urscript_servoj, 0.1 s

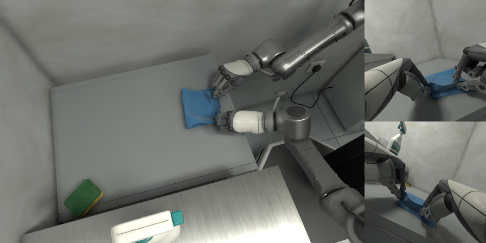R joints -25 31 -18 99 24 13 12, 433 -356 736, 62 29 -73, 77 0 64, 0, tips 17 44 134, 18 57 135, 7 48 68, -11 47 60. L joints 41 -6 -110 63 -33 -71 142, 453 -266 743, 42 -44 -79, -88 0 -47, 0, tips 17 -43 134, 18 -58 135, 7 -48 68, -12 -47 60. Torso joints 798. Camera 666 41 1504, -11 -40 -91, -97 26 1
servoj([-0.4432, 0.5442, -0.3077, 1.7282, 0.4117, 0.2287, 0.2071]) # right
rq_move(255) # right
set_thumb([0.017, 0.044, 0.134]) # right
set_index([0.018, 0.057, 0.135]) # right
set_middle([0.007, 0.048, 0.068]) # right
set_ring([-0.011, 0.047, 0.060]) # right
servoj([0.7195, -0.1110, -1.9181, 1.0992, -0.5724, -1.2384, 2.4865]) # left
rq_move(255) # left
set_thumb([0.017, -0.043, 0.134]) # left
set_index([0.018, -0.058, 0.135]) # left
set_middle([0.007, -0.048, 0.068]) # left
set_ring([-0.012, -0.047, 0.060]) # left
set_torso([0.798])

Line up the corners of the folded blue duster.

servoj([-0.4429, 0.5439, -0.3068, 1.7301, 0.4115, 0.2259, 0.2077]) # right
set_thumb([0.019, 0.065, 0.124]) # right
set_index([0.022, 0.035, 0.125]) # right
set_middle([0.007, 0.048, 0.071]) # right
set_ring([-0.011, 0.046, 0.063]) # right
set_thumb([0.020, -0.072, 0.120]) # left
set_index([0.023, -0.030, 0.120]) # left
